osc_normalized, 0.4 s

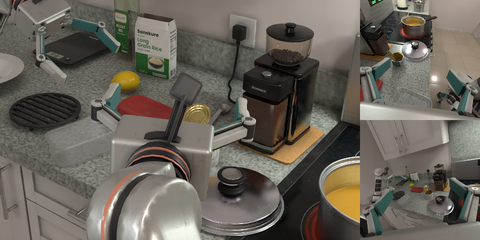R 432 80 389, 26 96 -7, 96 -27 -6, 144. L 335 534 240, 64 -57 -52, -71 -70 -10, 144. Camera 323 -549 720, 15 86 -49, 99 -17 2

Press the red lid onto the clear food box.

[0.000, 0.000, 0.000, 0.000, 0.000, 0.000, -1.00, -0.167, 0.192, -0.277, 0.257, 0.354, 0.035, -1.00]
